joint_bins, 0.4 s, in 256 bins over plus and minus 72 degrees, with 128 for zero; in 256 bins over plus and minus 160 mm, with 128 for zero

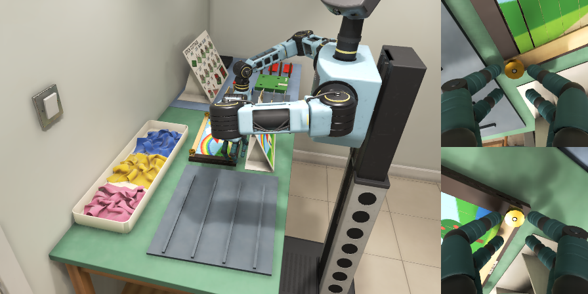R joints 72 73 -92 112 -98 73 9, 403 -308 50, -4 7 -100, -86 -50 0, 31, tips 18 -24 131, 19 24 131, -19 23 131, -19 -23 131. L joints 84 15 -107 101 -95 75 -24, 365 -1 50, -8 3 -100, -35 -94 0, 31, tips 19 23 131, 19 -24 131, -19 -23 131, -19 23 131. Torso joints 709. Base. Camera 181 1044 798, 19 -81 -56, -97 -24 2

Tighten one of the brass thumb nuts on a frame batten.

131 128 125 128 127 132 62 71 128 128 128 128 128 128 128 128 128 128 128 128 129 128 126 128 127 128 94 71 128 128 128 128 128 128 128 128 128 128 128 128 127 128 128 128
